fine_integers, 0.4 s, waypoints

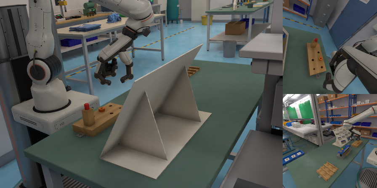R 391 89 111, 1 2 -100, -64 -77 -2, 19, tips 24 38 154, 24 95 156, 9 61 105, -14 57 94, -30 56 85. Base. Camera 1080 -646 465, -57 73 -37, 81 59 -7
39149,8870,11087,-29347,10618,-55,1917,2432,3775,15445,2421,9504,15649,910,6141,10534,-1405,5700,9357,-3038,5551,8455,0,0,0

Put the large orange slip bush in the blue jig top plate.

37974,1166,6866,-29616,10660,-216,1944,2438,3763,15446,2438,9543,15621,900,6162,10466,-1374,5668,9326,-3003,5556,8465,28,-27,-6
